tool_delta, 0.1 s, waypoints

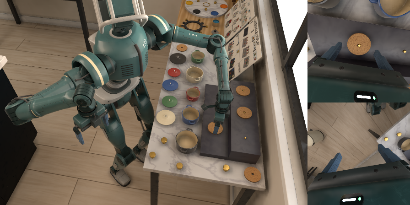R -226 866 610, 0 100 0, 68 0 73, 110. L 340 1142 857, 0 100 0, 26 0 97, 98. Base. Camera 1216, 1 75 66, 100 -1 0

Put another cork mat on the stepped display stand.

R500500500 L503518467500500500500 B500500500
